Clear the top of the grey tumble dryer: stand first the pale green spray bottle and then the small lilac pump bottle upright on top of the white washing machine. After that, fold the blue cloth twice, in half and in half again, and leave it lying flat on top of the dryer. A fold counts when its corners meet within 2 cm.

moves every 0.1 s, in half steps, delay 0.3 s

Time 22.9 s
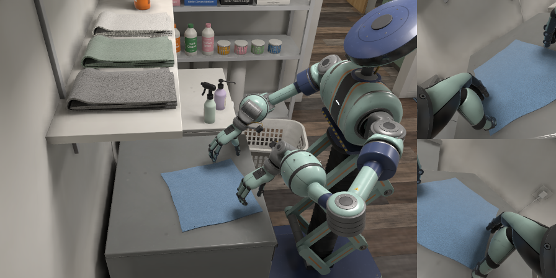C538 R523745532502600501406502467090t515495625i521599626m504599625r487599622e571732610 L542745477501600501595499533048t515484624i521422625m504422626r488421621e596684408

Rt499510500i500490500m500489500r500489500
R502502501t499510500i500490500m500489500r500489500
Rt500510500i500490500m500494500r500495500 L503500500
R504500501t500502500i500497500m500495500r500495500 L503502500
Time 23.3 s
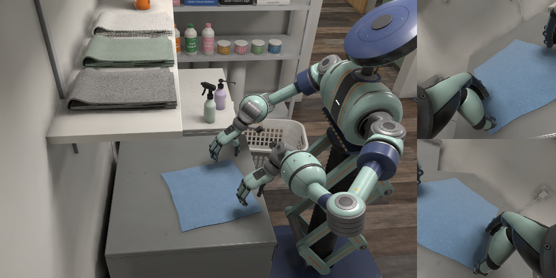C538 R523745531502600501406502467071t516504625i521590626m504590625r487590622e571732610 L542746477501600501595499533048t515484624i521422625m504422626r488421621e596684408

R504500501t500502500i500497500m500496500
R503502500t500498500m500499500 L504502501
Rt500507499i500494499m500499499
R503500500t500500499i500498500m500499500
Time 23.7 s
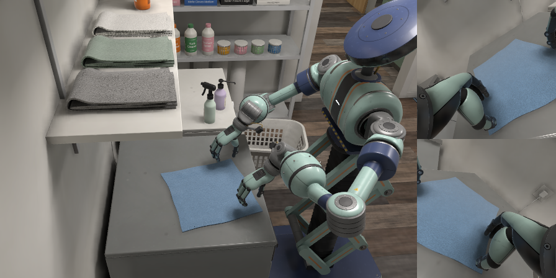C538 R523746532502600501406502467054t515512625i521581626m504580625r487580622e571733611 L542746477501600501595499533048t515484624i521422625m504422626r488421621e596685408

R503500500t500502500 L502500501
Ri500502500 L502502501
R503502500
R503504500 L503506500
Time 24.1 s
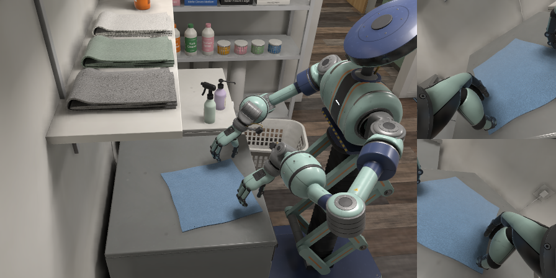C538 R523746532502600501406502467049t515514624i521578626m504579625r487579622e572733610 L542747477501600501595499533048t515484624i521422625m504422626r488421621e596685408

R504522501 L504522501
R504538501 L504540501e490518510
R504542501 L504542501e490518510
R503534500 L503534500e492514507
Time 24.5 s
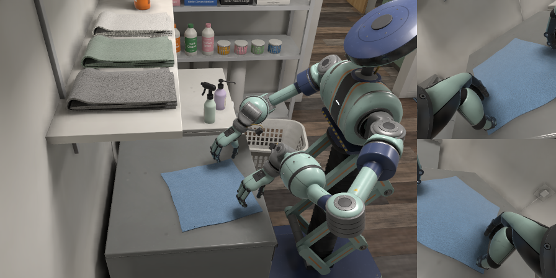C538 R523748531502600501406502467049t515515625i521579625m504579625r487579622e572733611 L542748477501600501595499533048t515484624i521422625m504422626r488421621e596685408

R503524500 L503524500
R504518501 L504516501
L504516501
Li500499500
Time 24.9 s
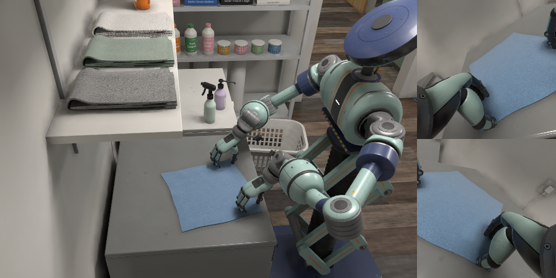C538 R523755531501600500406501467048t515515625i521578625m504578625r487579622e575736612 L542756477501600501595499533047t515485624i521423625m504422625r488421621e596688409

hold
hold
R503512500t500504500i500497500m500497500r500496500 L504512501t500497500i500503500m500503500r500503500
R503508500t500505500i500495500m500495500r500495500 L503510500t500495500i500504500m500504500r500505500
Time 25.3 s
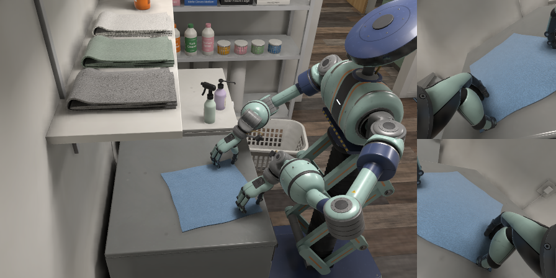C538 R523755531500600500406500467048t515515624i521578625m504578625r487579622e576736612 L542756477500600500595500533047t515485624i521423625m504422625r488421621e596689409

Rr500495500
Rt500505500i500496500m500496500r500495500 Li500504500m500504501r500505500
R504508501t500505500i500496500m500496500r500495500 Lt500496500i500504500m500504501r500505500
Ri500496500m500496500r500495500 Li500504500r500505500
Rt500505499i500496500m500496500r500495500 Lt500496500i500504500m500505500r500505500
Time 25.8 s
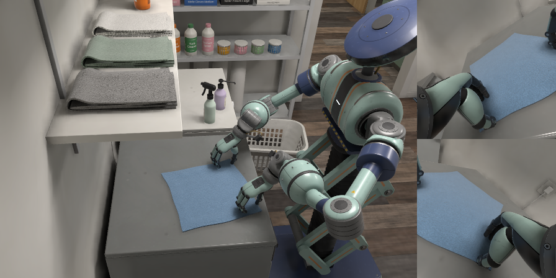C538 R523755531501600500406501467042t515518625i521575625m504574625r487574622e575736612 L542756477500600500595500533042t515482624i521425625m504425625r488425621e596689409

Rt500506499i500496500m500496500r500495500 Lt500496500i500504500r500505500
Rt500505500i500496500m500496500r500495500 Lt500495500i500504500m500504500r500505500
Rt500504500i500495500m500496500r500495500 Li500504500m500504500r500505500
Rt500505500m500495500r500495500 Lt500495500i500504500m500504501r500505500
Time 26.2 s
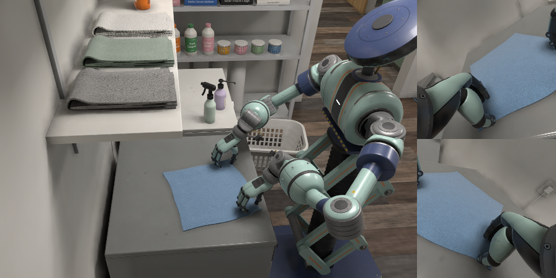C538 R523755531501600500406501467036t515520625i521572625m504571625r487569622e575736612 L542756477500600500595500533037t515480624i521428625m504428625r488431621e596689409

Rt500506500i500495500m500495500r500495500 L506510499t500495500i500505500m500504501r500505500
Ri500495500m500495500r500494500 Lt500494500i500505500m500504501r500505500
Rt499506500i500495500m500495500r500494500 Lt500494500i500505500m500505500r500505500
Rt499507500i501494500m500495500r500494500 Lt500493500i500506500m500505500r500505500
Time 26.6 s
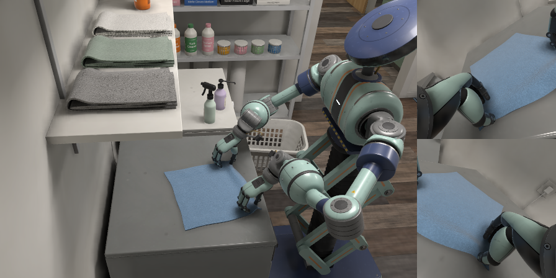C538 R523755531501600500406501467031t515523625i521569625m504568625r487563622e575736612 L542756477500600501595500533031t515478625i521431625m504432625r488437621e596689409

Ri501494500m500495500r500494500 Lt500493500i500506500m500505500r500505500
Rt499508499i500494500m500494500r500494500 Lt500492499i500507499m500505500r500505500
Rt498508499i500494500m500494500r500494500 Lt499498499i500502499m500505500r500505500
Rt498508499i500494500m500494500r500495499 Lm500506500r500505500
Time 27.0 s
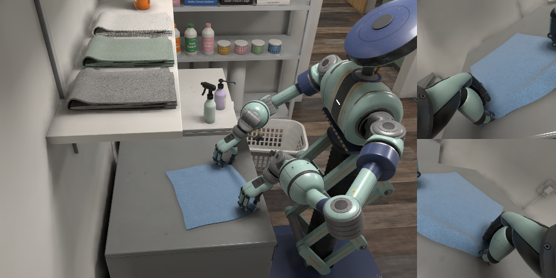C538 R523755531501600500406501467021t516528625i521565626m504563626r487556622e575736612 L542756477500600501595500533023t515474625i521435626m504437625r488443622e596689409

Rt498507499i500493499m500494499 Lm500506500r500505500
Rt498502499i500492499m500493499 Lt499492498i500505499m500502499r500496500
Ri500496499m500493499 Lt501478493i500511496m500504497r500494500
Ri500498499 Lt502467487i499518494m500507496
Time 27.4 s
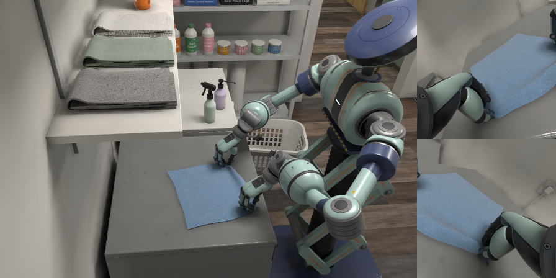C538 R523755531501600500406501467010t517533625i521559626m504557626r487549622e575736612 L542756477500600501595500533017t516471625i521437625m504441626r488450622e596689409

Rt498503499i500497499 Lt502468485i499519492m500507496
Rt499516495i499490496m501496497
Rt501529489i498483493m501493496 Lt500477489i499518493m501506498r500501500
Rt503536482i498478490m501491494 Lt500477489m501507498
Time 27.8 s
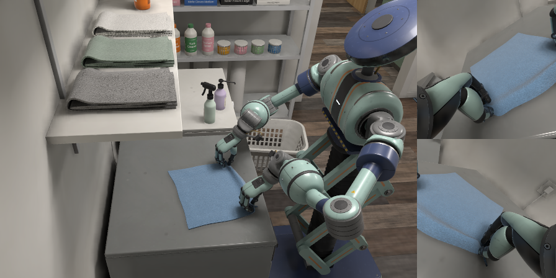C538 R523755531501600500406501467006t517533625i521556626m503551626r487547621e575736612 L542756477500600501595499532006t518463623i521439625m504446623r488446622e596689409

R500506503t503534483m501493496e493494500 L503506500i499519492
R500496503e490490497 L503498500t500476488i499520492m500508497r500502500
R502484501i499479490e488488493 L503484500
R501462498500500500500m500496499 L502462501500498500500
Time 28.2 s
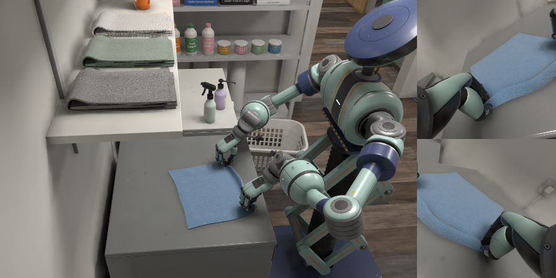C538 R524755531501600500406501467000t515538624i520553625m504546622r487547621e575736612 L542756477500600501595500532000t519457621i521440625m504445624r488446622e596689409

R501440498499500504500t504525487 L499440504498498503500t501475487i500521491m501509496r500501500
R498424503497500510500m500494497 L497426510496500509500r500501500
R491418508494498515500t504524487i498480490 L489420514494500515500
R481414516492498521500r500504500 L481416519492500521500i504521492e471466519
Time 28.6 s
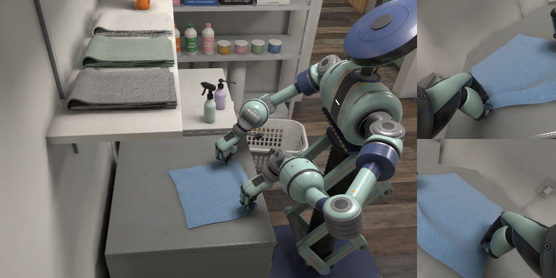C538 R523752531502600500406502467000t515546621i521551625m505546622r487547621e573734612 L542752477501600501594499533000t518457621i519441625m503446624r488448622e596687409

R480428517493500522500 L481430519492500521500
R490462510 L492462511496500512500
Ri498480491m501495498 Lt501474487m501509496r500501500
Rt502515492i499485494m500498499 Li500522491m501509496
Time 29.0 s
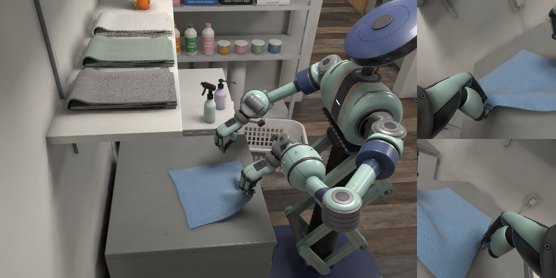C538 R519733533488599496407488467000t515547621i521552625m504546623r487549621e569728614 L538733480488599496594513533000t518457621i517441625m503446624r488449622e591679412

Rt501507496i499490496m499500500
R502500501t499499500i498496499m498503502 Lt500474486m501509496r500501500
R503498502t499493502i496502501m499504502 Lt500473486i499523490
Ri499500500 Lm501508496r500501500
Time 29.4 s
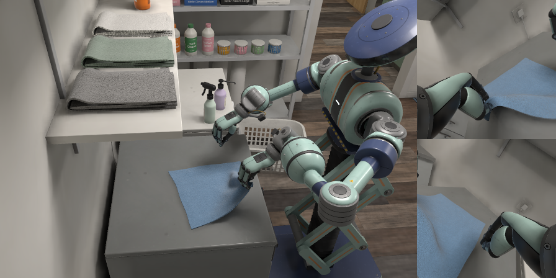C538 R518730534485599495407484467000t516547621i523551626m505546623r487551621e569728614 L537731481485599495593516533000t520457622i520441626m504447624r488449622e591679412

R506500499t499491501i500502500m499506502r500503501 L504500498
R507506498501502498500t499482502i501515503m498516503r500514502 L506504499m501508496r500501500
R512512497501504496500t500474502i501528503m499525502r500524501 L507510500501500498500i499524490
R516518495502504494500t500477501i500522501m500519500r501519500 L508516499501500496500
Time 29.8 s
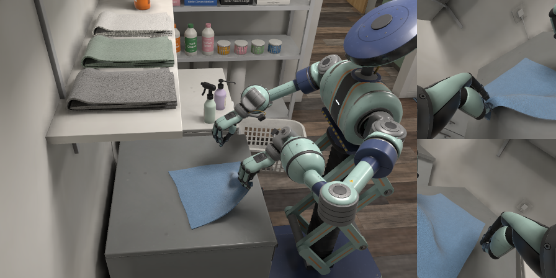C538 R518730534485599495407485467000t514544621i522551626m503548624r487551621e569728614 L537731481485599495593516533000t520457622i521441626m504449624r488450622e591679412

R518522493503504492500t501486500i499514498m502515499r501510499 L511522496502500494500
R518522493503506492500m502508499r500507499 L511524496502500494500t500472485m501509496r500501500
R520522493500506493500t501499500i499503498 L511522496502500494500
R522522494500506493500 L511522496502502494500
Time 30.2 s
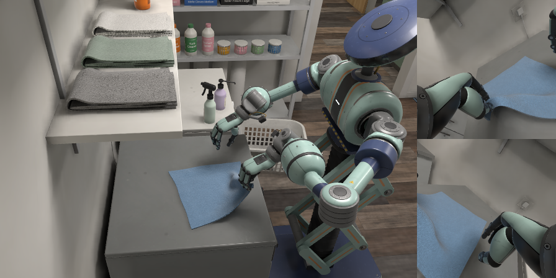C538 R520733534488599496406487469038t514520624i523574629m502571627r487572623e569729613 L538733481487599495593514533000t520457622i520441626m504449624r488451622e592680411

R519522494503504492500 L510522497502502494500
R519522494503504492500t501501501i499499500m500499500 L510522497502500494500
R518522493503506492500i499499500 L511522496
R518522493503506492500 L511522496501500496500i500524490
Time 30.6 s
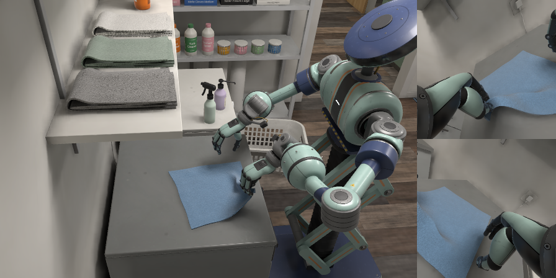C538 R524738532494600497404493473050t514514623i522579626m504579626r487578622e571732610 L540738480491600497594509533000t520457623i519441626m504449625r488452622e593682410

R516518495502504494500 L510518497501502496500
R514512498501504496500 L507512500502500497500
R508506499 L504506501501500498500
R506502499 Lt499471484i498524489m501509495
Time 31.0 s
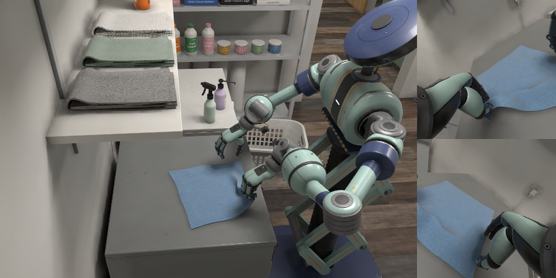C538 R528743531499600500403499477048t515515624i521578626m504578626r487579622e572734608 L542743479495600498594506532000t520457623i520441626m504449625r488452622e595685409

hold
hold
L504498501
R503502500
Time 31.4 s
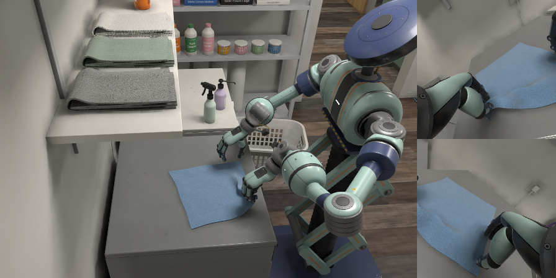C538 R529745530501600500402501478048t515515624i521578626m504578626r487579622e572735607 L542745478496600499595504532000t521457623i522442626m505450625r488452622e595685409

R505512496
R509526494500502500500
R512540491
R510544490500502500500
